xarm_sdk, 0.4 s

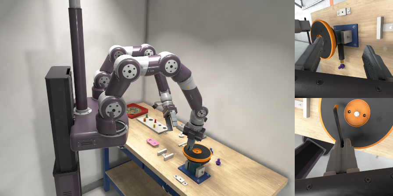R 452 -157 185, -2 16 -99, 70 -70 -13, 4. L 431 28 202, 1 -71 -71, 0 71 -71, 74. Base. Camera -33 -990 787, 27 90 -35, 96 -27 4
right.set_servo_cartesian([452.0, -157.4, 185.0, -172.4, -5.5, 44.3])
right.set_gripper_position(34)
left.set_servo_cartesian([431.2, 27.5, 201.6, -135.0, 0.1, -179.6])
left.set_gripper_position(673)
base.move(0.0, 0.0, 0.0)

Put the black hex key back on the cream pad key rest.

right.set_servo_cartesian([425.2, -87.2, 182.9, -153.3, -7.3, 21.3])
right.set_gripper_position(0)
left.set_servo_cartesian([431.7, 27.4, 201.4, -135.0, 0.1, -179.6])
